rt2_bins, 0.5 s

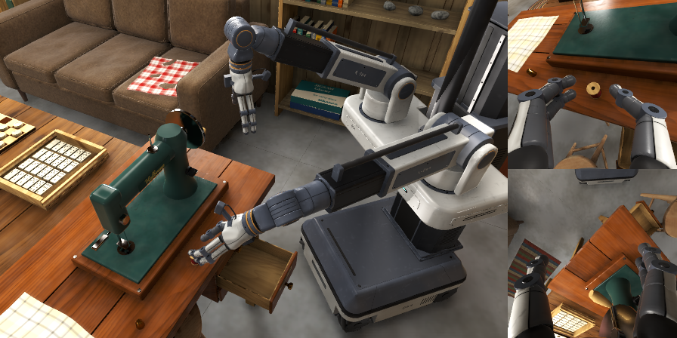R 568 -128 943, 0 0 -100, 0 100 0, 126, tips 0 -75 146, 12 74 147, -12 74 147. L 773 202 823, 75 -27 -60, -50 -83 -24, 49, tips 0 34 146, 12 -32 147, -12 -32 147. Camera 817 767 1614, -22 -69 -69, -95 31 -1

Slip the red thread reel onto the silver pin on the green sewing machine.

0 128 128 128 128 128 128 0 128 128 128 128 128 128 128 128 128 140 123 105 128 128 128 164 128 127 128 128 129 129 128 129 129
